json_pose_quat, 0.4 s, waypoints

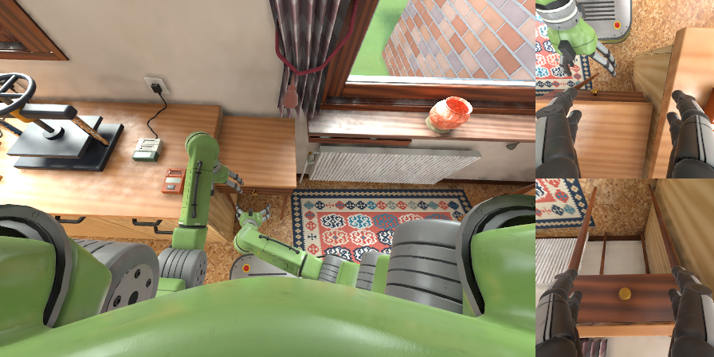R 377 61 666, 67 -3 -74, 4 100 0, 126, tips 18 -74 147, 18 74 147, -18 74 146, -18 -74 147. L 410 170 860, 0 0 -100, 6 100 0, 126, tips 18 74 147, 18 -74 146, -18 -74 146, -18 74 147. Base. Camera 95 -1 1544, 45 -1 -89, -2 -100 0
{"right": {"position": [0.377, 0.061, 0.666], "rotation": [0.359, 0.021, 0.933, -0.008], "gripper": 0.126, "thumb": [0.018, -0.074, 0.147], "index": [0.018, 0.074, 0.147], "middle": [-0.018, 0.074, 0.146], "ring": [-0.018, -0.074, 0.147]}, "left": {"position": [0.410, 0.170, 0.860], "rotation": [0.001, -0.028, -1.000, 0.001], "gripper": 0.126, "thumb": [0.018, 0.074, 0.147], "index": [0.018, -0.074, 0.146], "middle": [-0.018, -0.074, 0.146], "ring": [-0.018, 0.074, 0.147]}, "base": [0.000, 0.000, 0.000]}

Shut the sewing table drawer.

{"right": {"position": [0.347, 0.062, 0.677], "thumb": [0.018, -0.074, 0.146], "index": [0.018, 0.074, 0.146], "ring": [-0.018, -0.074, 0.146]}, "left": {"position": [0.411, 0.171, 0.860], "ring": [-0.018, 0.074, 0.146]}}
